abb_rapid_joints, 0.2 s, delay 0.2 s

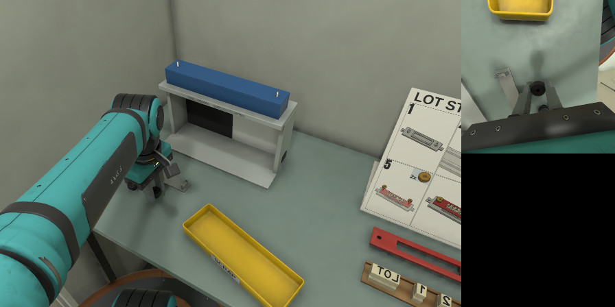R joints -16 -36 140 0 76 -66, 280 63 36, 0 0 -100, -99 14 0, 27. Camera -112 -262 627, 68 24 -69, 34 -94 2
MoveAbsJ [-16.1,-36.3,140.1,-0.1,76.1,-65.7], vmax, fine, tool0;
g_MoveTo 26.8;

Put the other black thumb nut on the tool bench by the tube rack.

MoveAbsJ [-16.3,-36.0,140.9,-0.3,75.1,-65.3], vmax, fine, tool0;
g_MoveTo 17.0;
